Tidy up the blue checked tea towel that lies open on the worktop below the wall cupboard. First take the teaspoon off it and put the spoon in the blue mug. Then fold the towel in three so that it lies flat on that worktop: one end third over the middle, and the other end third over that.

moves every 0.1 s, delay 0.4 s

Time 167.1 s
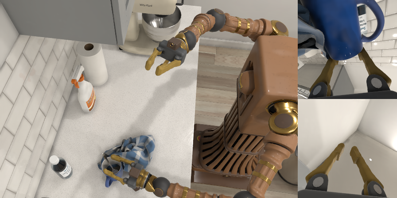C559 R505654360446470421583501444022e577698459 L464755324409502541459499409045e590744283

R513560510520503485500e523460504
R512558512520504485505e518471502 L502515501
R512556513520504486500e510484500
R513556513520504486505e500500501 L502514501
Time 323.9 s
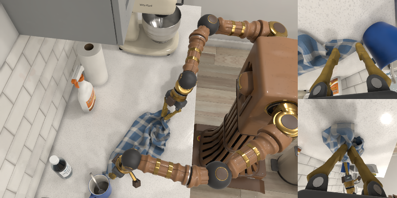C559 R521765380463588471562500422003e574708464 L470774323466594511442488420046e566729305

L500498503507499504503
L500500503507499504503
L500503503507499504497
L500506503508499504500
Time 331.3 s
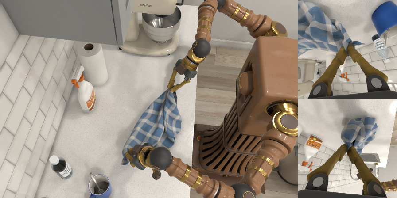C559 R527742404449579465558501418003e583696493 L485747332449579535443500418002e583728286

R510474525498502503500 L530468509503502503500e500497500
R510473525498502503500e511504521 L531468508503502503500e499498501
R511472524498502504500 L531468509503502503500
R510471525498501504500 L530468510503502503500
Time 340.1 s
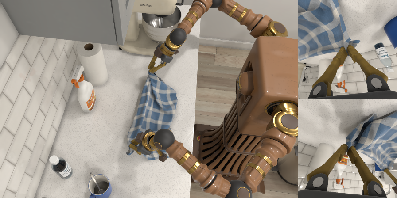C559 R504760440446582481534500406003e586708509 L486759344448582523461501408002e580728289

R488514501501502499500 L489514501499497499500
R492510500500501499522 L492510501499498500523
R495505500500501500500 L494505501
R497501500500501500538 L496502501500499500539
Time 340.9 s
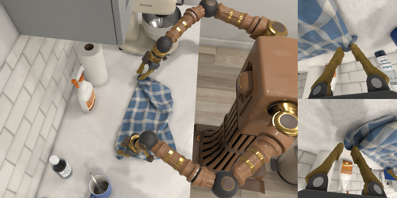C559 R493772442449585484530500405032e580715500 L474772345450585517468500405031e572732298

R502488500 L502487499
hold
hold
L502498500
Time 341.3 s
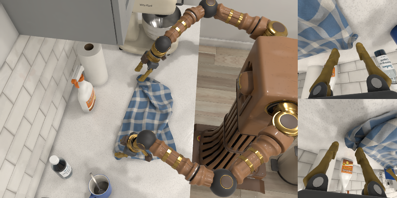C559 R491770442449585484530500405048e579715499 L473770345450585517468500405048e570732300

hold
hold
R506496498501501500500 L507497500
R510493496501502499500 L513494500500500499500
R517489492501503498500e496502490 L523489499500499498500
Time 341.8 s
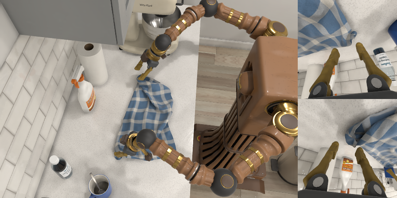C559 R491768442449585484530500405048e580714499 L473768345450585517468500405048e570731300

R523486488501504497503 L531486499499499497503
R528483485501506497503 L538485500499499496503
R531481482501507496496 L543486500499499496503e506498492
R532483481501507496500 L546488500499499495495e507499492
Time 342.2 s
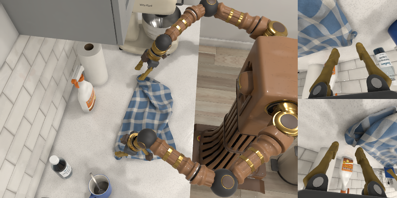C559 R492767441449585485529500404048e580713499 L474767345450585517468500405048e571730299

R532486479501507496495 L547491500498499495500e507500493
R532491479501507496500 L547494500498500495500e507500493
R531496478501507496500 L547497500499500495500
R531501477500507495500 L549500501499500496500
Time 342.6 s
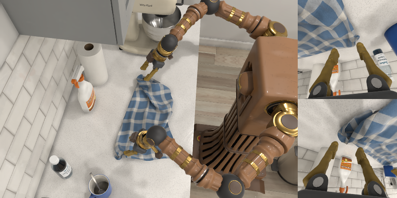C559 R500762437451586489523501403051e581709498 L485763345453587516469500405051e576728293

R531505475500508495500 L549504501499499496500
R531509476500508496503 L550508501499499496500
R531512476501508496503 L549510500499499496503
R530514477501507496503 L548511500499500496503
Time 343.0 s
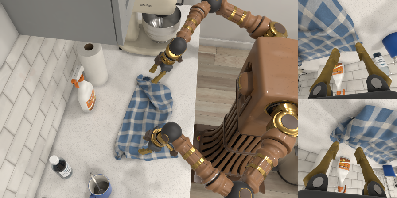C559 R510759430454589493515501401046e581704495 L500761345457589514470500405046e582728287

R528514479500506496495 L544511501499500496503
R523512483500505497500 L536510501500500496495e502506498
R517509487500504498500 L527508501
R511506492500503499505 L516505501
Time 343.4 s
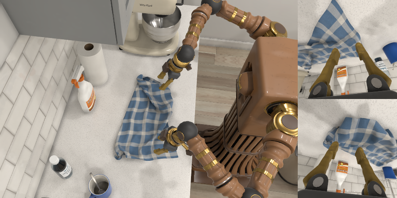C559 R519761422458591497507500400049e580702489 L515763345460591512471500404046e589727282

L508502500500500499500
hold
L502499500
hold
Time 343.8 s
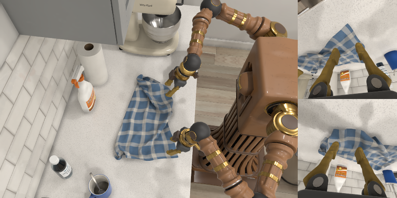C559 R527766416461592500500500400044e578702484 L528766346463592511471500404044e595728278

hold
hold
hold
R502500499500499500500 L501499500500499500500
R501501499 L501500500500498500500
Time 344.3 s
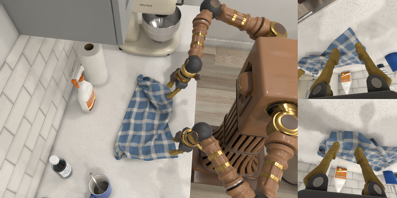C559 R528767415462592501499500400044e578702483 L529767346464593511471500404044e595728278

R500504500500498500500 L501500500500496500500
R500505500500497500503 L501501500500494500503
R499508500500497500503 L500501500500493500503
R499509500500496500497 L500501501500492500503
R498510500500496500500 L500502501500491500495
R499510500500496500494 L500503500500491500500
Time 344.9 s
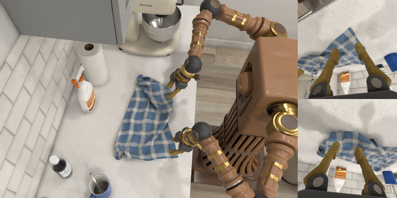C559 R528767415462592501500500400044e578702483 L529767346464593510473500404044e595728278

R499510500500496500500 L500504500500491501500
R499510500500496500500 L500505500500491500500
R499510500500496500500 L500507500500491500500
R499510500500496500500 L500509500500491500500
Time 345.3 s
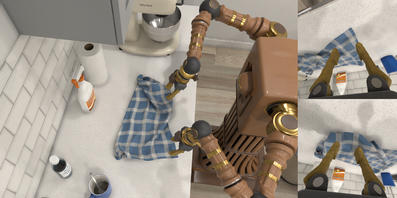C559 R527770415462592499504501400042e577704484 L529768346463593507482500402045e593728279

R500509500 L500511499500491500500
R500509500 L499512499500491500503
R500509500 L499514499500492500503
R500510500 L498516500500494500503
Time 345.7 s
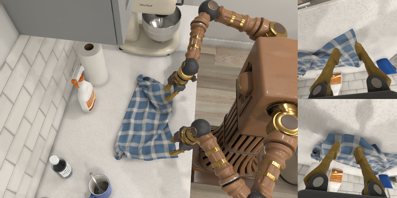C559 R526774415462593497509501400041e577706484 L528770346462593503492500400042e592729280

R501509500 L499517501500496501495
R502508500 L499517501
R502506500 L500514500e490511508
R501504500500500500494e496514499 L500510500500500500496
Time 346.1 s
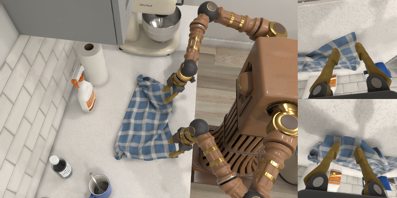C559 R525777415462593496511501401041e576708484 L527774346462593499502500400045e590730281

L500506500
R501504499500500500494 L500506501500500499494
R501504498 L500506502
R502503497500500500495 L501506502500500499496
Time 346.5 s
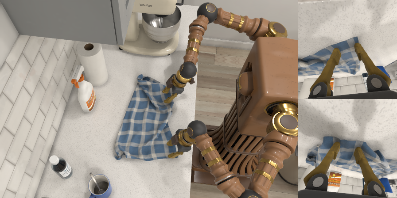C559 R525780415462592496511501401041e576710484 L527779346462592498506500400040e589731282

L501506503
R501503497500500499496 L502506503500500499495
R501503497
R501502497500500500495 L502506502500500500496
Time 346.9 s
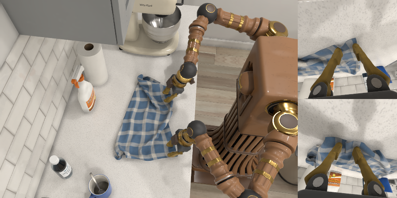C559 R525780415462592496511501401031e575711484 L526780346462592498506500400030e589732282

R502502496 L502505503
R502502496500500500496 L501505503500500499496
R502502496
R502502497500500499497 L501504502500500499496
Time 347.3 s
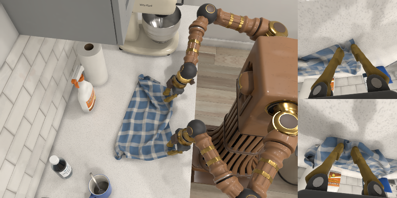C559 R525780414462592496511501401022e575711484 L526780347462592498506500400021e588732283

R502502497 L501504503
R502502497500500500497 L501504502500500500497
L502504503
R502501497500500500495 L502503502
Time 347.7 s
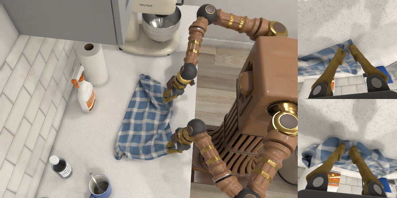C559 R525780413462592496511501401013e575711483 L526780348462592498506500400013e587732283

R502501497 L502503503
R502501497
hold
R502500499
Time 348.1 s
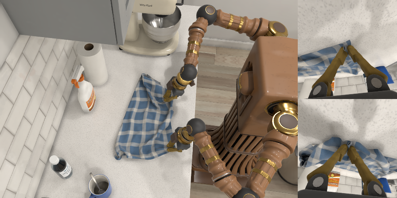C559 R525780413462592496511501401003e575711482 L526780349462592497506500400002e587732284

hold
hold
hold
hold
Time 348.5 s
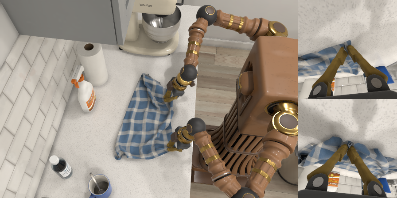C559 R525780412462592496511501401002e575711482 L526780349461592497507500400002e586732284

hold
hold
hold
hold
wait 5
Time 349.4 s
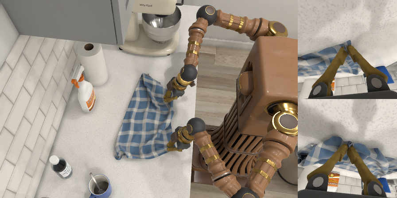C559 R525780412462592496511501401002e575711482 L526780349461592497506500400002e586732284

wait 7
R501500499
hold
hold
hold
hold
hold
hold
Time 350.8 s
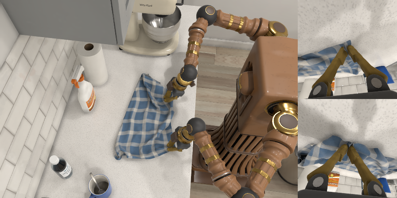C559 R525780412462592496511501401002e575711481 L526780349461592497506500400002e586732284

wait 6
R501496500 L501498500501501500500
R502490500500500501500 L501493500501502500500
R502482500500501502500 L500484499501502501500
R503475500 L499476498500503502500
R504468500500502503500 L498468498500503503500
R503462499499502503500 L497463498500504503500
R504457499499503504500 L496458498500504504500e491492506
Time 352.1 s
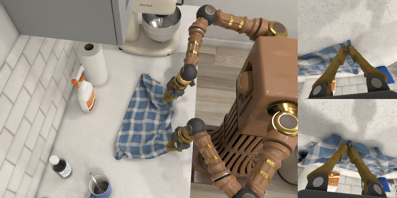C559 R525779412462592496511501401002e575710481 L526779349462592498505500400002e587732284

R504454499500503504500 L496454497500505504500e491493507
R505453499500502505500 L496452497500505505500
R505452499500502505500 L497451497500505505500
R506452498500502506500 L498451497500505506500
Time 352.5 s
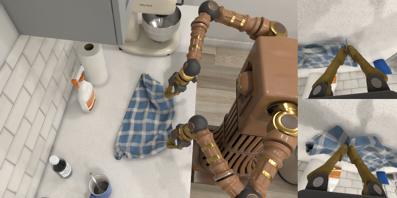C559 R525768412459591497509500400002e576705482 L525769349459591500502501400002e587729283

R507451498500502506500 L499451498500505506500
R507451496500502506500 L499451497500505506500
R508451496500502506500e506488495 L500450497501505506500
R509451496499502506500 L502450497501506506500
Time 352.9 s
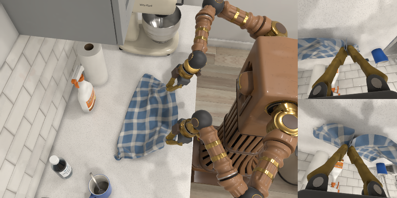C559 R526753412454589498506501400002e579697482 L523754348454589502496501400002e588725283

R511452497500502506500 L504451497501505506500
R511452497500502505500 L505451497500505506500e490489509
R511453496500501505500 L506451497500504506500e489489510
R510453497500501505500 L507451497501504505500e489488510
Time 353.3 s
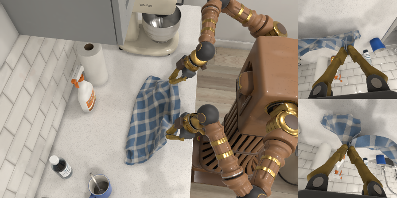C559 R528737411448585499504501400002e583688482 L522738347448585506490501401002e588720283

R511453497500501506500 L509451497501504505500e493484509
R512452497500502506500 L511451497501503505500e496480508
R514452497500502506500 L512452497501503506500
R514453496500502505500 L511453497501503506500e498478508
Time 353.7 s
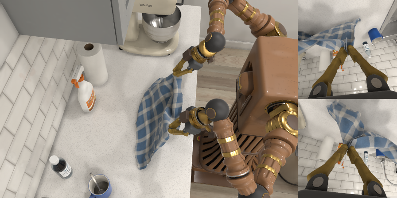C559 R531722409443582499502501400002e588682481 L523722346443582509484500401002e588716283

R513456496500501505500 L511456497501503505500e498480508
R512462496500501504500 L510462498501503504500
R511468496500501504500 L509467498501502504500
R509475497 L507474498501502503500
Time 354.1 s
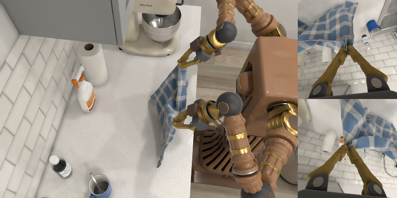C559 R534706409437578500500501400002e593675479 L526706345439578512481500402002e589710284

R507481498499500503500 L506480498
R505489499 L504488499
R503494500500500501500 L503493500500501501500
hold
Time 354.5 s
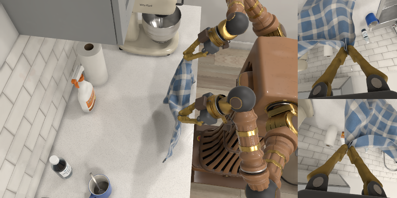C559 R538694407434575501499501400002e598670476 L529694344436575515478500403002e591704285

hold
hold
hold
hold
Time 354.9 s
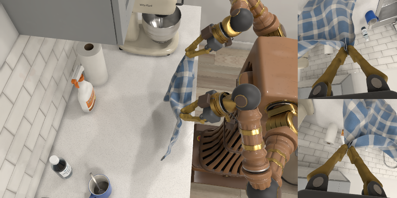C559 R539690407432574501499500400002e600668475 L530690343435574516476500403002e591702286

hold
hold
hold
hold
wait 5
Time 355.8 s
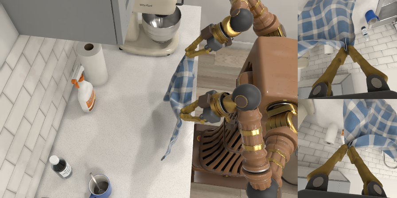C559 R539690407433574501499501400002e600668475 L530690343435574516476500403002e591702286

hold
hold
hold
hold
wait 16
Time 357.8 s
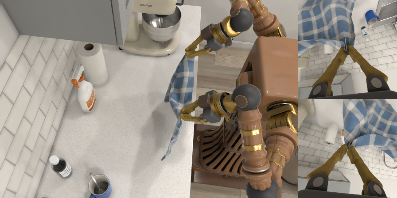C559 R539690407432574501499501400002e600668475 L530690343435574516476500403002e591702286

hold
hold
hold
hold
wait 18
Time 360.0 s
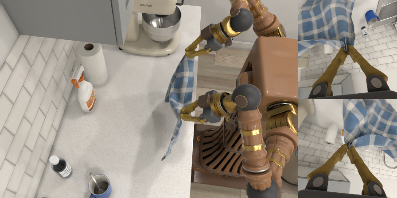C559 R539690407432574501499501400002e600668475 L530690343435574516476500403002e591702286

hold
hold
hold
hold
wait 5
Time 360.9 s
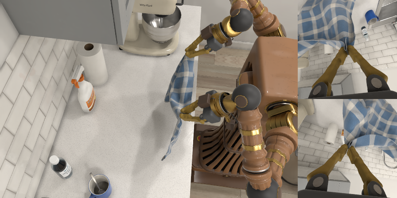C559 R539690407432574501499501400002e600668475 L530690343435574516476500403002e591702286

hold
hold
hold
hold
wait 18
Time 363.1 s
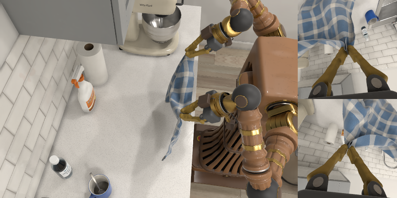C559 R539690407432574501499501400002e600668475 L530690343435574516476500403002e591702286

hold
hold
hold
hold
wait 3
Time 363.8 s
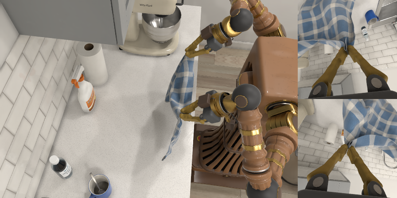C559 R539690407432574501499501400002e600668475 L530690343435574516476500403002e591702286

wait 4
R504502499e490503502 L504503500
R507506499 L507507499500499500500
R510511499500499499500 L510512499500499499500
R512515499 L512516499
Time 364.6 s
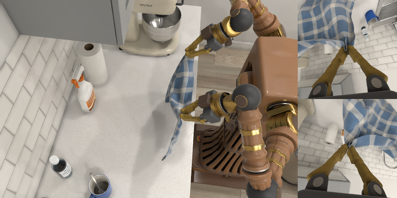C559 R539690407432574501499501400002e600668475 L530690343435574516476500403002e591702286

R514519499500498499500 L513519499500499498500
R515523499499498499500 L514523499
R515528500500498499500 L513527499500499498500
R512531501500498498500 L511530500500499497500
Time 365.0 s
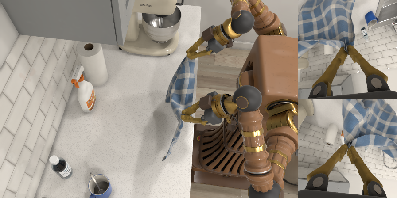C559 R540692407433574501499501400002e599667476 L531693343435574515477500403002e593702284

R506533502500498498500 L505532501
R499534502500498498500 L499532502500500498500
R491534503500497499500 L491532503499500498500
R485533504 L485532504499499498500e486512505
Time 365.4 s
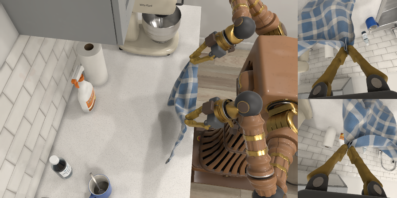C559 R544700407433574499502501400002e598668479 L535701343436575514478500402002e596706281

R478533506500498499500 L478531505500499498500
R473532507500498499500 L472531507500499498500
R468530507500498499500 L467529507
R465529507500497499500 L464529507500499498500
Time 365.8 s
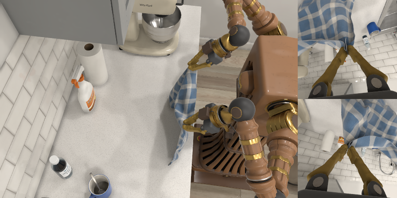C559 R543712408434575498504501400002e595671481 L534712343438577514479500402002e598710279

R461527507 L461528506
R458527508500497500500 L459528507500499499500
R457527507500498500500 L457528507499499499500e467508522
R457527507500498500500 L456528507e465509525
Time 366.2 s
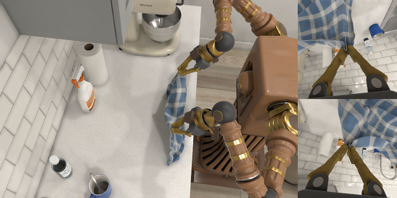C559 R533722410436576496507501400002e591678484 L524722346440579513480500402002e595713280

R458528506500498500500 L457529507500499499500
R459528506500497500500 L458529507
R461527507 L460529507500499500500
R463526508500497500500 L462527507
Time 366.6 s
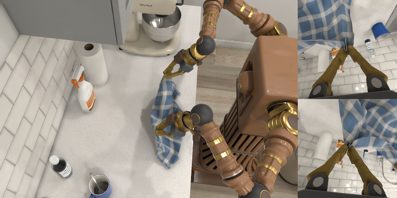C559 R519732413437577495509501400002e586685485 L510732348441580512481500402002e588714284

R464527509e483536491 L464528507500499500500
R466528508500498501500e484537489 L466529507e471514529
R468530508500498501500 L467529506
R470531507500498501500 L469529506500499500500
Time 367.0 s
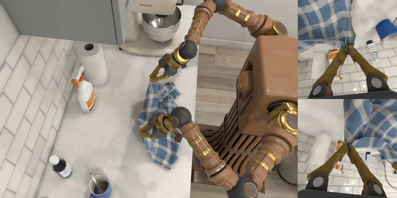C559 R505741415437578493512501401002e581693483 L495742350442581511482500402002e581717289

R473530507499498500500 L471528505
R475530506499498500500 L472528504
R476529507500498501500 L474527503500499501500
R478528506500497501500 L476527503
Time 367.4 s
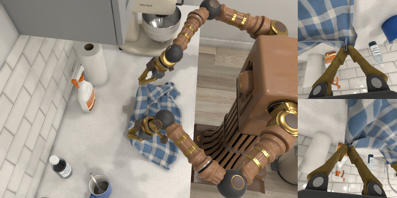C559 R493751418437578492514501401002e577702482 L483752352443581510483501402002e574720295

R481525505 L478524504e479516532
R484521505 L481521505500499500500e480516533
R487517504500499500500 L485518505
R489514503 L488514504
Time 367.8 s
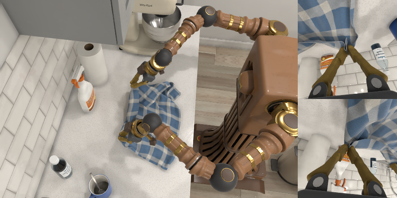C559 R483761420438578490517500401002e574710479 L473761354443582510484500401002e569723302

R493511503500499500500 L492511503
R495508502500499501520 L495508502500500501520
R498505502 L496504501
R499501501500500501533 L498501501500500500536
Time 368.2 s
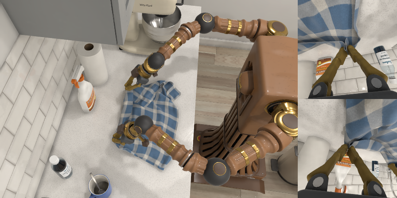C559 R477769421438578488519500402002e573716475 L466769355443582509484500401002e565726308

R501497501 L499498501
R501494501500500500507 L500495501500500500505
R503489500 L501489500
R504483500 L502484499
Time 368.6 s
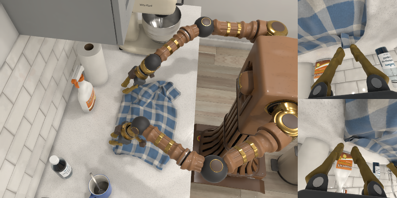C559 R474772422438578488520500402027e572720473 L464772356443582509485500401027e563728310

R507478500 L505478499
R509476500 L507476499
R509482501 L507481499
L505489499
